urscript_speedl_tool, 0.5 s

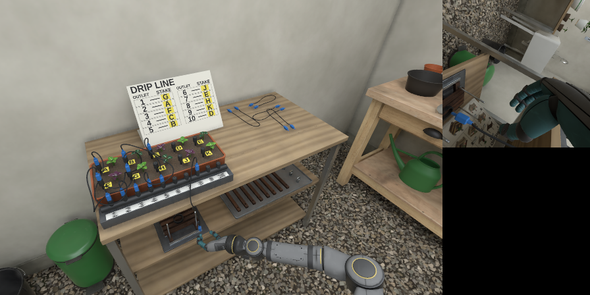R -56 846 499, -45 37 81, -88 0 -48, 30, tips 13 18 105, 18 60 105, 4 61 105. Base. Camera 1544, 0 63 78, 100 0 0

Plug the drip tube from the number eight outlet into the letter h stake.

speedl(in_tool([0.020, 0.012, 0.031, 0.27, -0.01, 0.02]), a=5)
rq_move(146)
set_thumb([0.000, -0.004, 0.000])
set_index([0.000, 0.004, 0.000])
set_middle([0.000, 0.006, 0.000])
set_base([0.000, 0.000, 0.000])
